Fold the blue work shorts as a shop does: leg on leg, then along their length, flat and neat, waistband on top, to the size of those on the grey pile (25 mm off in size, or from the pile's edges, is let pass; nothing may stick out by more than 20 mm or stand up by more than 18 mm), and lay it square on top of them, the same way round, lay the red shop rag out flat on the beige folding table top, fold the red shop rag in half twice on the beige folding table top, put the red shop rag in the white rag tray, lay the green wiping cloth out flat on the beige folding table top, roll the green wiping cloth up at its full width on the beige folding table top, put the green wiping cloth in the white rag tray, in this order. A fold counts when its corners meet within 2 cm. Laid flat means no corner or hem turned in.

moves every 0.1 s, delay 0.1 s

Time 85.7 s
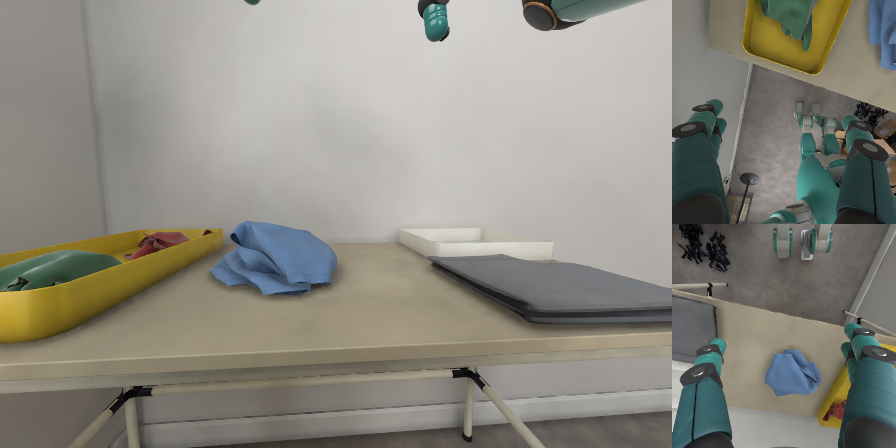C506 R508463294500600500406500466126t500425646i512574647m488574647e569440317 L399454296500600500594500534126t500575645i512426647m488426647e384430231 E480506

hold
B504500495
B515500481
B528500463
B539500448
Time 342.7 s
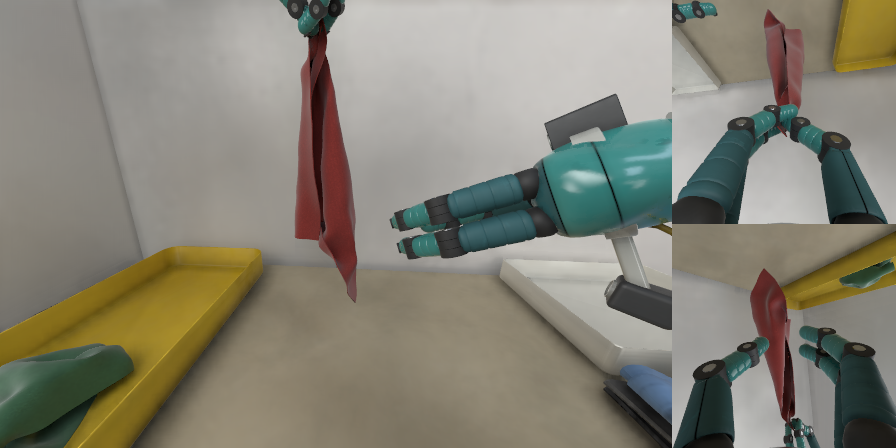C517 R519519306433541562431496428033t500474645i512525646m488524646e626500238 L492467331514588546404500528000t500504644i512507643m488493647e422410264 E506517

R495499505505496502500 L501500500499494498500
R497499502503498501500 L500500500
hold
R500500500
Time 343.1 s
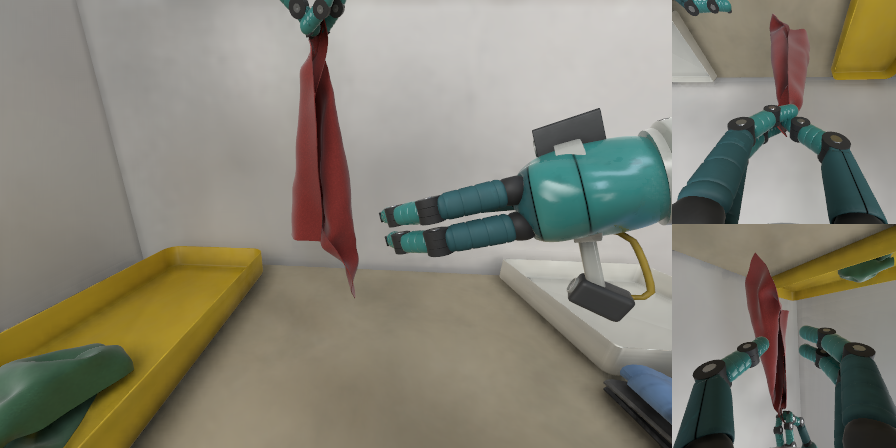C517 R517518308428534561435500424033t500474645i512525646m488524646e625502238 L493467331512588545402504519000t500504644i512507643m488493647e423410264 E506517

hold
hold
hold
hold
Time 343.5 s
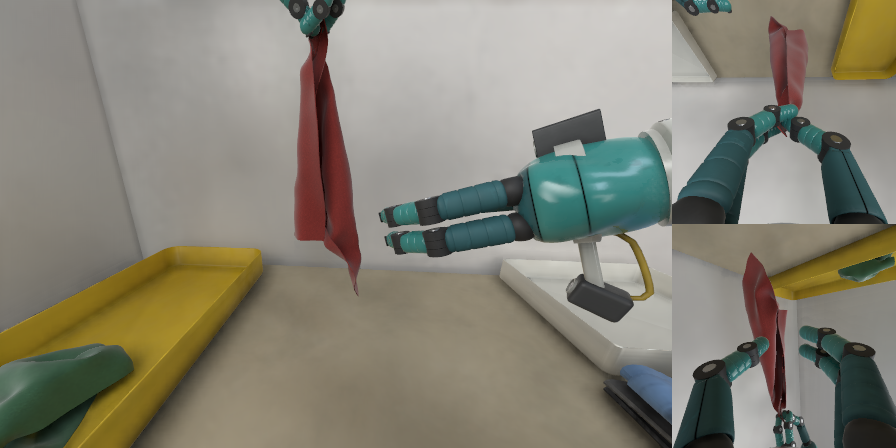C517 R517518308428534561435500424033t500474645i512525646m488524646e625502238 L493467331512588545402504519000t500504644i512507643m488493647e423410264 E506517

hold
hold
hold
hold
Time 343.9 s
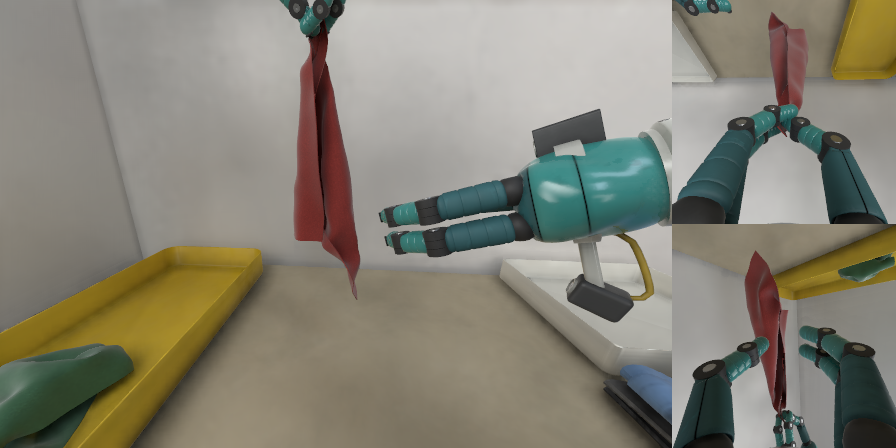C517 R517518308428534561435500424033t500474645i512525646m488524646e625502238 L493467331512588545402504519000t500504644i512507643m488493647e423410264 E506517

hold
hold
hold
hold
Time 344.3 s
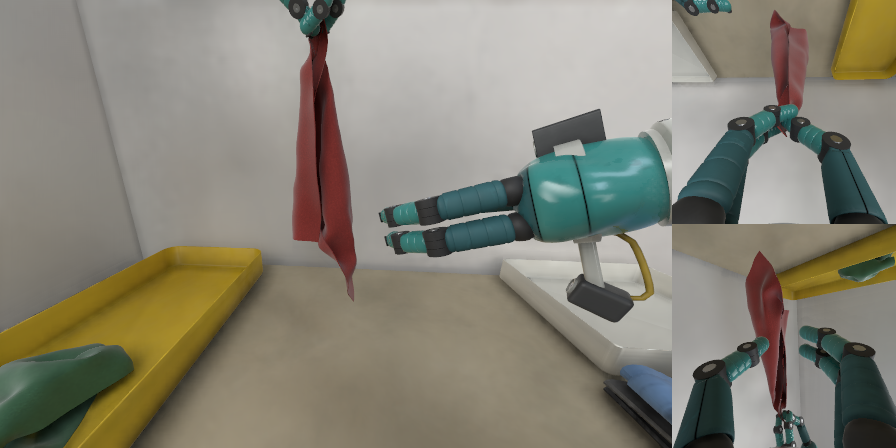C517 R517518308428534561435500424033t500474645i512525646m488524646e625502238 L493467331512588545402504519000t500504644i512507643m488493647e423410264 E506517

hold
hold
hold
hold
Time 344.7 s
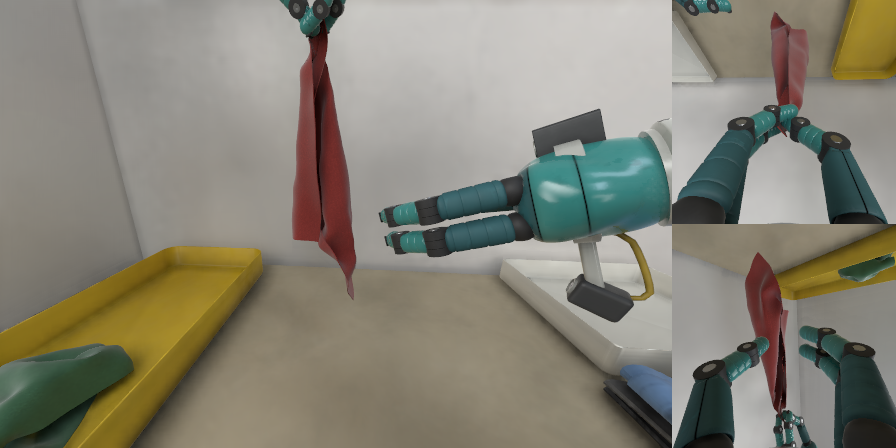C517 R517518308428534561435500424033t500474645i512525646m488524646e625502238 L493467331512588545402504519000t500504644i512507643m488493647e423410264 E506517

hold
hold
hold
hold
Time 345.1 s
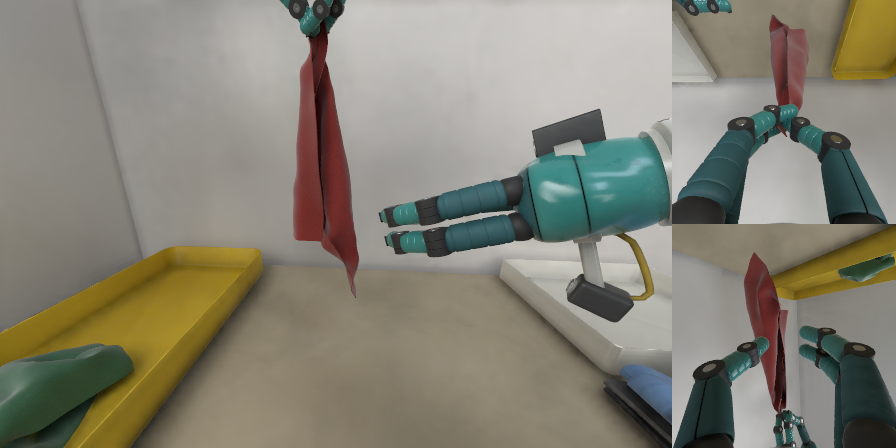C517 R517518308428534561435500424033t500474645i512525646m488524646e625502238 L493467331512588545402504519000t500504644i512507643m488493647e423410264 E506517

hold
hold
R496497501500501501500t500504500i500496500m500497500
R492492503501502501500t500505500i500495500m500496500
R489489505502504501500m500496500
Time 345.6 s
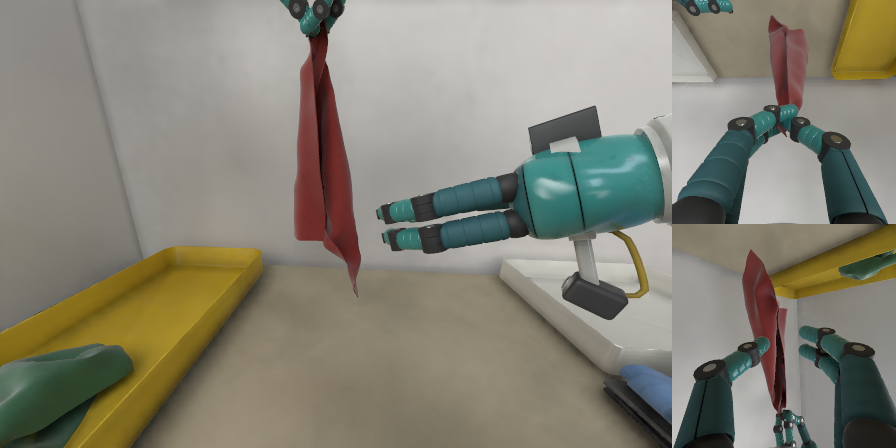C517 R516517308428533561435499424030t500476645i512523646m488523646e624503238 L493467331512588545402504519000t500504644i512507643m488493647e423410264 E506517

R486487507502505502500t500505500i500495500m500496500
R485486509502506502500t500501500i500499500m500499500
R484486510502506502500t500507498i500495499m500495499
R483489511502506502500t500501500i500498500m500497500
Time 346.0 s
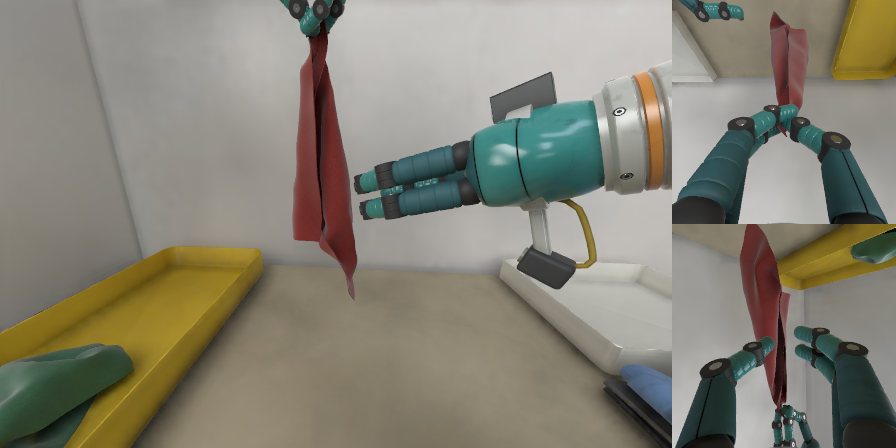C517 R510512312433530568429500430021t500481645i512519646m488520646e618509244 L493467331512588545402504519000t500504644i512507643m488493647e423410264 E506517

R483492512502506502500t500507498i500495499m500495499
R483496513502505502500t500499501i500500501m500499501
R483498514502503501500m500500501
R485499515
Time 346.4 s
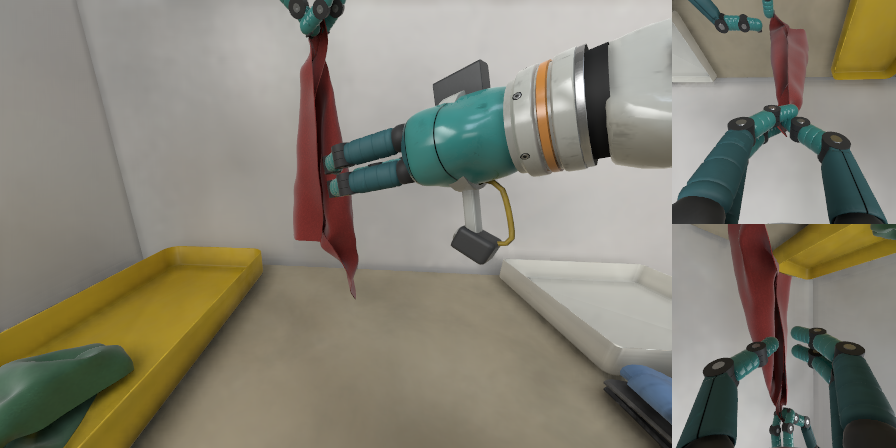C517 R502509317437526573424500435014t500485644i512516646m488516646e607516251 L493467331512588545402504519000t500504644i512507643m488493647e423410264 E506517

R486500514
R489499512t500499500
R492499509
hold
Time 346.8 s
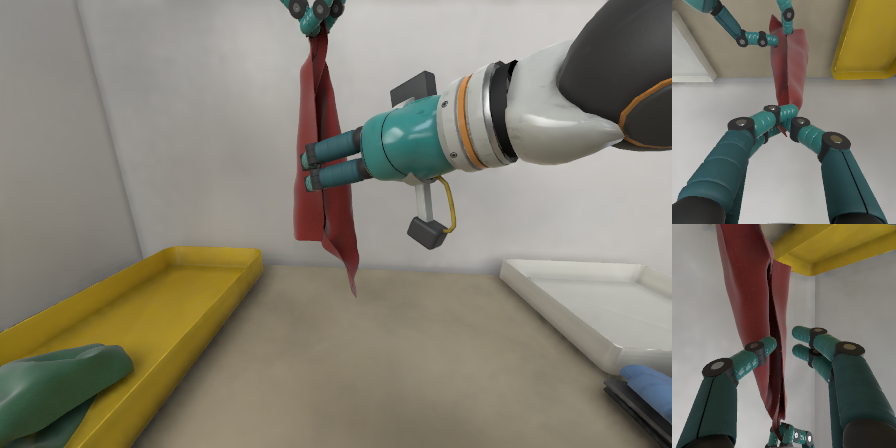C517 R497508323438525574423500436017t500483645i512517647m488517647e600517257 L493467331512588545402504519000t500504644i512507643m488493647e423410264 E506517

hold
R500501500
hold
R500500500
hold
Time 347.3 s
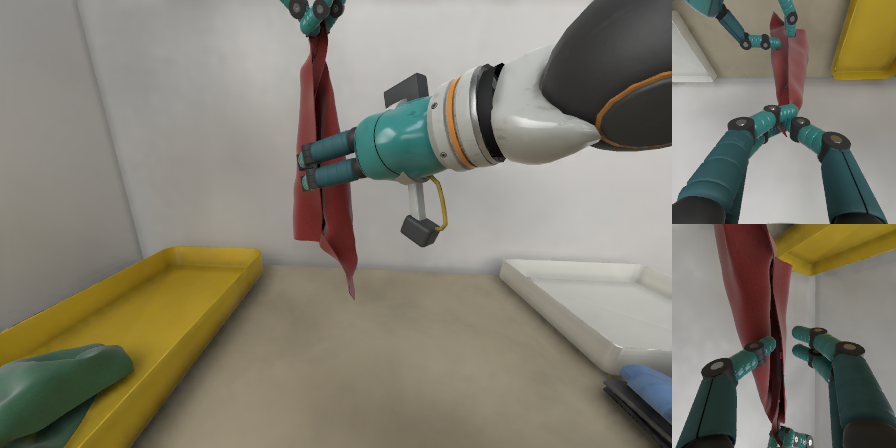C517 R496508324438525574424500436017t500482645i512517647m488517647e599517258 L493467331512588545402504519000t500504644i512507643m488493647e423410264 E506517

R499499501500502500500
R496499503500507501500
R493498506500511501500
R490498507500513500500
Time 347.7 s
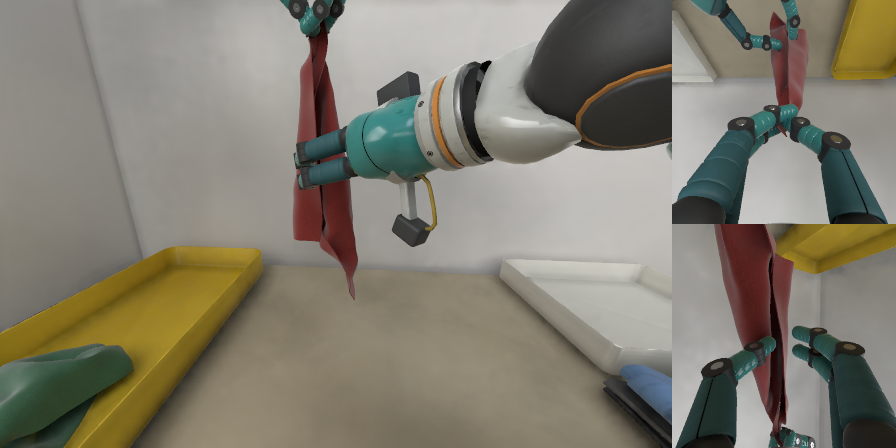C517 R495508325443525578419499441017t500482645i512517647m488517647e596519258 L493467331512588545402504519000t500504644i512507643m488493647e423410264 E506517

R488498507500513500500
R486499507500511500500
R486500507500509500500
R491500504500505500500
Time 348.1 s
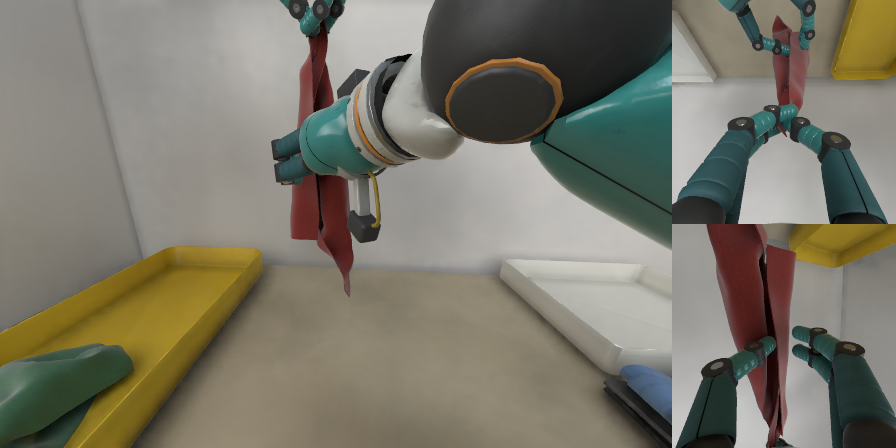C517 R490507328457525587410499456017t500482645i512517647m488517647e582524262 L493467331512588545402504519000t500504644i512507643m488493647e423410264 E506517

hold
R500500500
hold
hold
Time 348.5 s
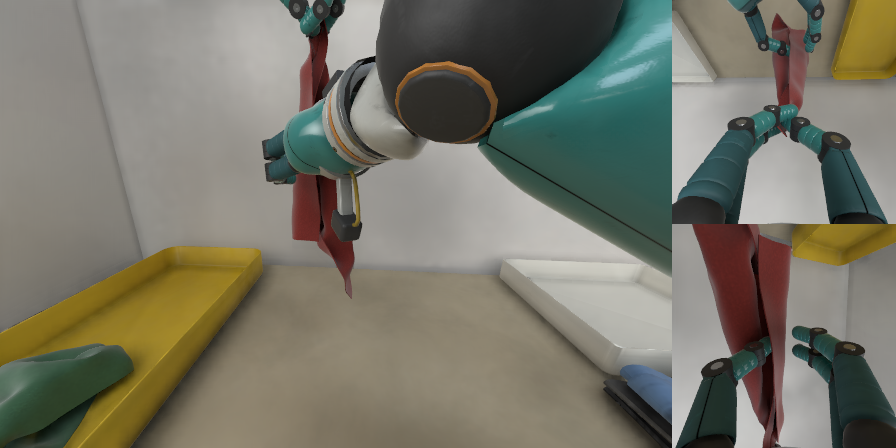C517 R489507329460525588409499459017t500482645i512517647m488517647e578524264 L493467331512588545402504519000t500504644i512507643m488493647e423410264 E506517

hold
hold
hold
hold
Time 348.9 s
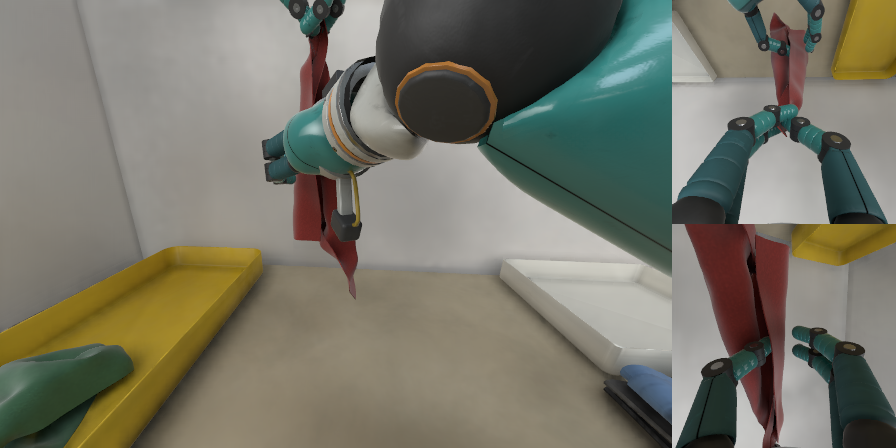C517 R489507329460525588409499459017t500482645i512517647m488517647e578524264 L493467331512588545402504519000t500504644i512507643m488493647e423410264 E506517

hold
hold
hold
hold
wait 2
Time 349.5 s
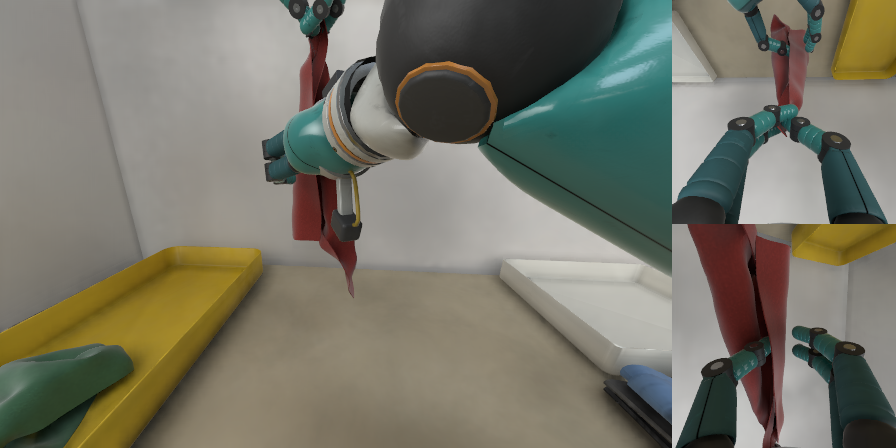C517 R489507329460525588409499458017t500482645i512517647m488517647e578524264 L493467331512588545402504519000t500504644i512507643m488493647e423410264 E506517

hold
hold
hold
hold
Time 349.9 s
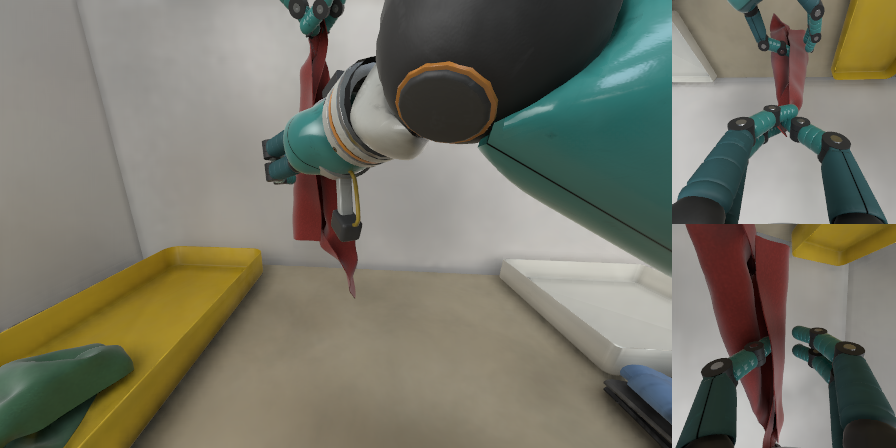C517 R489507329460525588409499459017t500482645i512517647m488517647e578524264 L493467331512588545402504519000t500504644i512507643m488493647e423410264 E506517

hold
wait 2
R500503500500499500500
R500506500500497500500
R500510500500495500500
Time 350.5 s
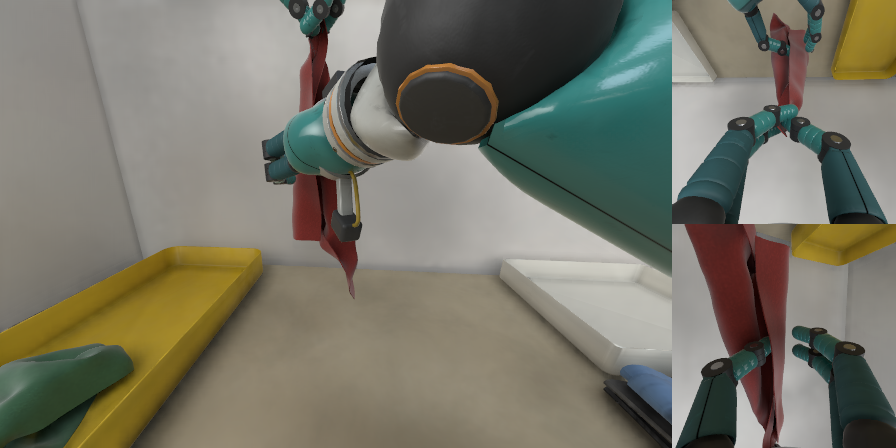C517 R488508329459525588409499458017t500482645i512517647m488517647e578524263 L493467331512588545402504519000t500504644i512507643m488493647e423410264 E506517

R500512500500494500500
R500514499500493500500
R499516498500492500500
R500516498500492500500
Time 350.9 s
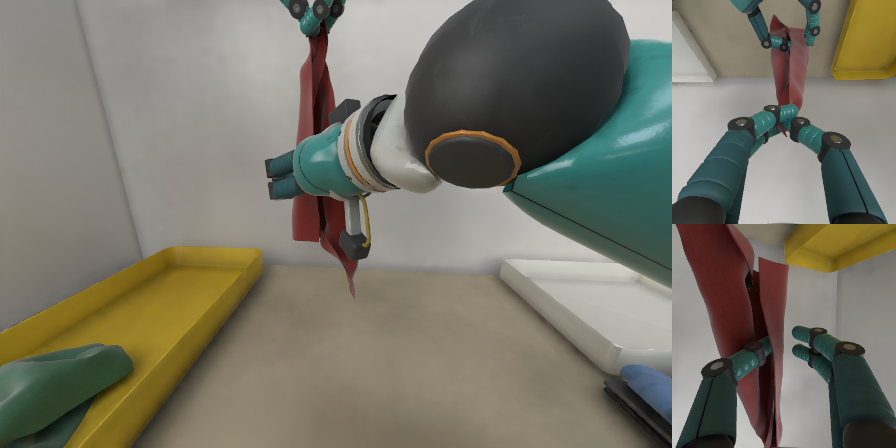C517 R488513329452525584413499450017t500482645i512517647m488517647e583525261 L493467331512588545402504519000t500504644i512507643m488493647e423410264 E506517

R501515498500492500500
R501515498500493500500
R501515499500493500500
R501514499500493499500
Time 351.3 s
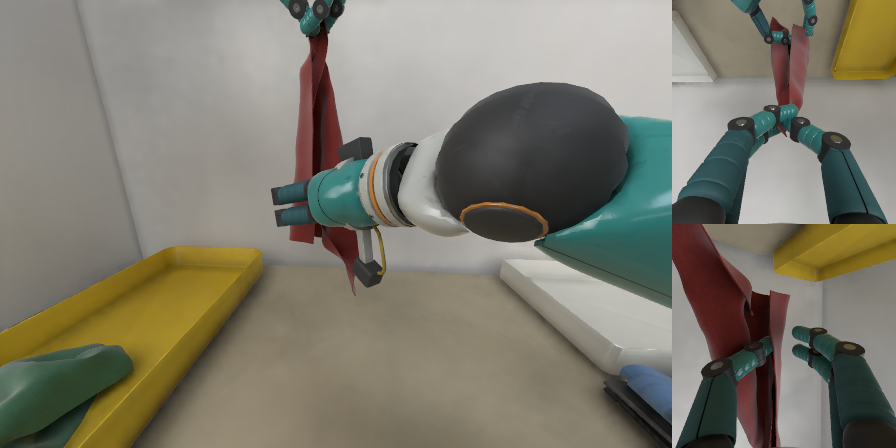C517 R488520328442525578420499440017t500482645i512517647m488517647e589525258 L493467331512588545402504519000t500504644i512507643m488493647e423410264 E506517

R501513499500494499500
R500510499500495500500
R500507499499496501500
R500504500
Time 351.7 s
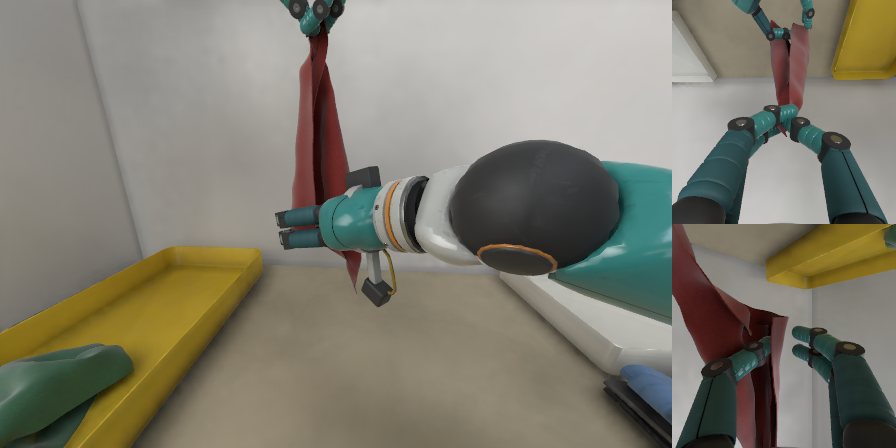C517 R488525327436526572425500433017t500482645i512517647m488517647e593524256 L493467331512588545402504519000t500504644i512507643m488493647e423410264 E506517

hold
R500500500
hold
hold
R502501502t500504500i500494500m500494500
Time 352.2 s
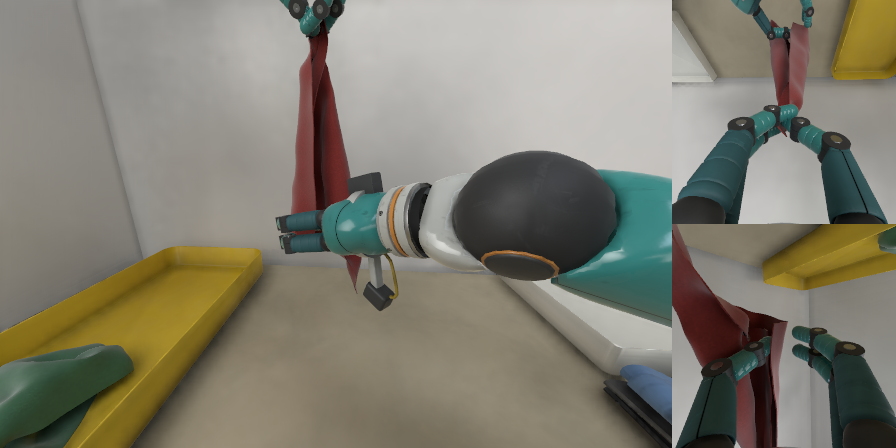C517 R488526327434526571427499432017t500482645i512517647m488517647e594524256 L493467331512588545402504519000t500504644i512507643m488493647e423410264 E506517

R503502503
Rt500504500
Rt500504500i500494499m500494499
Rt500504500i500494499m500494499
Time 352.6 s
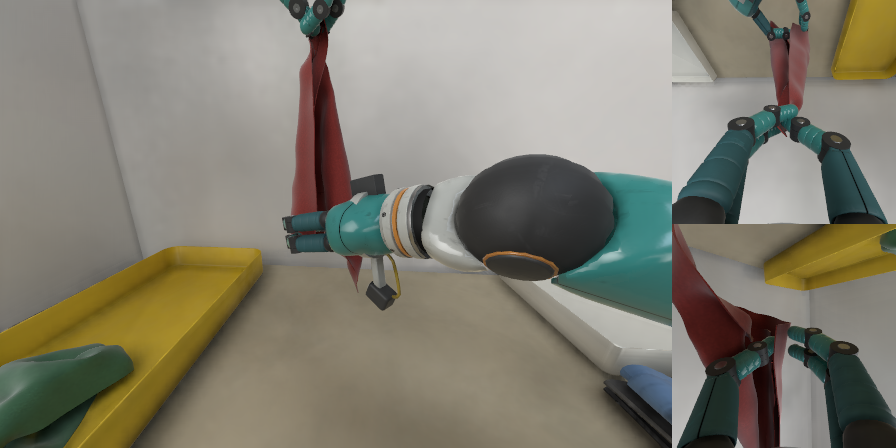C517 R489527328434526571427499432008t500486645i512511647m488511647e594524256 L493467331512588545402504519000t500504644i512507643m488493647e423410264 E506517

Rt500504500i500494500m500495500
Rt500504500i500495500m500496500
Rt500504500i500495500m500496500
Rt500504500i500495500m500495500
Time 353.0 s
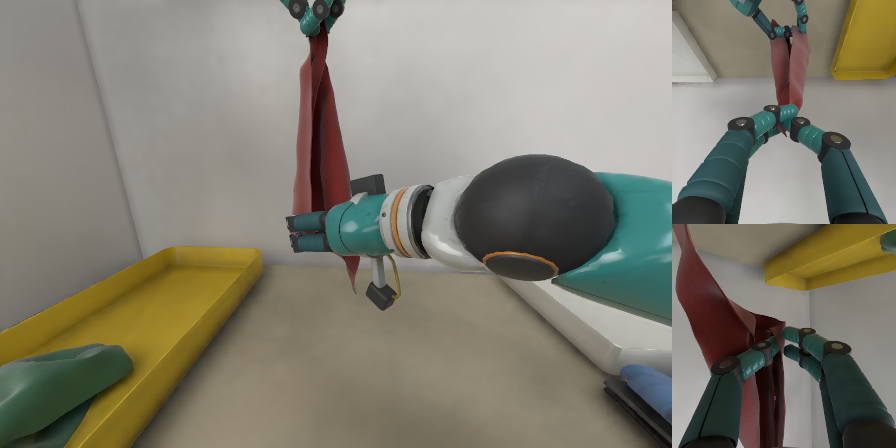C517 R489527328434526571427499432000t500491645i512505647m488506647e594524256 L493467331512588545402504519000t500504644i512507643m488493647e423410264 E506517

Rt500505500i500495500m500495500
Rt500506500
Rt500507497i500494497m500494497
Rt500519490i500485492m500484492
Rt500528482i500477487m500475486
Rt500530480i500476486m500473485
